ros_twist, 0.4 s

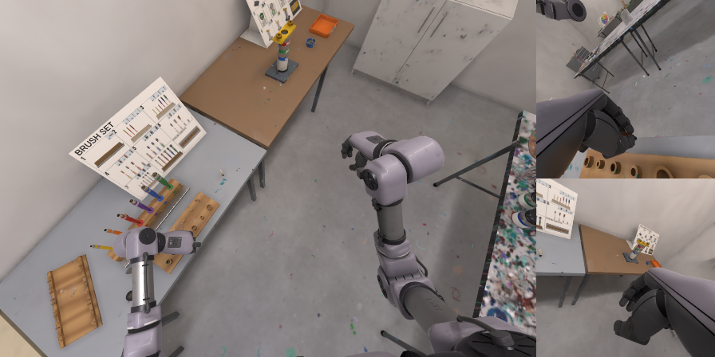R 440 -311 1120, 0 1 -100, 100 0 0, 24, tips 15 27 124, 22 66 125, 5 66 125, -11 40 66, -27 38 60. L 353 250 840, 12 -3 -99, 26 96 0, 3, tips 15 -38 124, 21 -55 125, 5 -56 125, -11 -40 60, -27 -38 54. Base. Head -14 68. Camera 216 -13 1685, 37 -9 -93, -23 -97 0

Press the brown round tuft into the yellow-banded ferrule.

right_twist: {linear: {x: 0.000, y: 0.000, z: 0.000}, angular: {x: 0.00, y: 0.00, z: 0.00}}
right_gripper: {position: 0.024}
right_thumb: {thumb_x: 0.000, thumb_y: 0.000, thumb_z: 0.000}
right_index: {index_x: 0.000, index_y: 0.000, index_z: 0.000}
right_middle: {middle_x: 0.000, middle_y: 0.000, middle_z: 0.000}
right_ring: {ring_x: 0.000, ring_y: 0.000, ring_z: 0.000}
right_little: {little_x: 0.000, little_y: 0.000, little_z: 0.000}
left_twist: {linear: {x: 0.016, y: 0.056, z: 0.051}, angular: {x: 0.00, y: 0.00, z: 0.00}}
left_gripper: {position: 0.000}
left_thumb: {thumb_x: 0.000, thumb_y: 0.000, thumb_z: 0.000}
left_index: {index_x: 0.000, index_y: 0.000, index_z: 0.000}
left_middle: {middle_x: 0.000, middle_y: 0.000, middle_z: 0.000}
left_ring: {ring_x: 0.000, ring_y: -0.001, ring_z: -0.002}
left_little: {little_x: 0.000, little_y: -0.002, little_z: -0.003}
cmd_vel: {linear: {x: 0.000, y: 0.000}, angular: {z: 0.000}}
head: {pan: 0.00, tilt: 0.00}
